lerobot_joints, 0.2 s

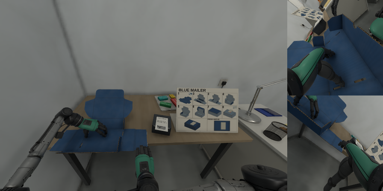R joints 52 35 -92 128 -10 -93 91, 384 -22 766, 26 0 -96, 96 0 26, 96, tips 15 -33 110, 21 126 111, 4 127 112, -13 127 108, -30 122 87. L joints 48 23 -11 61 63 -91 -90, 585 246 764, 13 -2 -99, -2 100 -2, 96, tips 14 12 123, 21 -103 125, 4 -104 124, -13 -105 121, -27 -101 104. Torso joints 215. Base. Camera 161 -10 1289, 86 -9 -50, -9 -100 1
{"right_j1.pos": 52.1, "right_j2.pos": 35.2, "right_j3.pos": -91.7, "right_j4.pos": 127.5, "right_j5.pos": -10.2, "right_j6.pos": -92.5, "right_j7.pos": 90.6, "right_grip.pos": 100, "right_thumb_x.pos": 15.2, "right_thumb_y.pos": -32.8, "right_thumb_z.pos": 109.9, "right_index_x.pos": 21.1, "right_index_y.pos": 125.7, "right_index_z.pos": 110.6, "right_middle_x.pos": 3.9, "right_middle_y.pos": 126.6, "right_middle_z.pos": 111.6, "right_ring_x.pos": -12.8, "right_ring_y.pos": 126.6, "right_ring_z.pos": 108.3, "right_little_x.pos": -29.6, "right_little_y.pos": 121.7, "right_little_z.pos": 87.5, "left_j1.pos": 47.7, "left_j2.pos": 22.9, "left_j3.pos": -10.7, "left_j4.pos": 60.9, "left_j5.pos": 63.2, "left_j6.pos": -91.1, "left_j7.pos": -90.1, "left_grip.pos": 100, "left_thumb_x.pos": 14.2, "left_thumb_y.pos": 11.5, "left_thumb_z.pos": 123.1, "left_index_x.pos": 21.0, "left_index_y.pos": -103.5, "left_index_z.pos": 125.0, "left_middle_x.pos": 3.6, "left_middle_y.pos": -103.9, "left_middle_z.pos": 124.1, "left_ring_x.pos": -12.7, "left_ring_y.pos": -104.9, "left_ring_z.pos": 121.4, "left_little_x.pos": -27.4, "left_little_y.pos": -101.4, "left_little_z.pos": 103.8, "t1.pos": 214.7, "forward.pos": 0.0, "left.pos": 0.0, "turn_left.pos": 0.0}

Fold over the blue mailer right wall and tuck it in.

{"right_j1.pos": 49.1, "right_j2.pos": 36.6, "right_j3.pos": -97.3, "right_j4.pos": 120.4, "right_j5.pos": -19.1, "right_j6.pos": -84.4, "right_j7.pos": 96.8, "right_grip.pos": 100, "right_thumb_x.pos": 15.3, "right_thumb_y.pos": -36.7, "right_thumb_z.pos": 106.1, "right_index_x.pos": 21.4, "right_index_y.pos": 129.6, "right_index_z.pos": 106.6, "right_middle_x.pos": 3.9, "right_middle_y.pos": 130.5, "right_middle_z.pos": 108.4, "right_ring_x.pos": -12.8, "right_ring_y.pos": 130.5, "right_ring_z.pos": 104.1, "right_little_x.pos": -30.5, "right_little_y.pos": 124.9, "right_little_z.pos": 83.3, "left_j1.pos": 48.3, "left_j2.pos": 22.3, "left_j3.pos": -11.4, "left_j4.pos": 57.6, "left_j5.pos": 62.4, "left_j6.pos": -90.3, "left_j7.pos": -91.6, "left_grip.pos": 100, "left_thumb_x.pos": 14.9, "left_thumb_y.pos": 9.4, "left_thumb_z.pos": 124.2, "left_index_x.pos": 21.0, "left_index_y.pos": -103.4, "left_index_z.pos": 125.3, "left_middle_x.pos": 4.0, "left_middle_y.pos": -103.7, "left_middle_z.pos": 125.5, "left_ring_x.pos": -12.6, "left_ring_y.pos": -105.2, "left_ring_z.pos": 121.3, "left_little_x.pos": -27.6, "left_little_y.pos": -103.1, "left_little_z.pos": 103.5, "t1.pos": 213.9, "forward.pos": -0.1, "left.pos": 0.0, "turn_left.pos": 0.0}
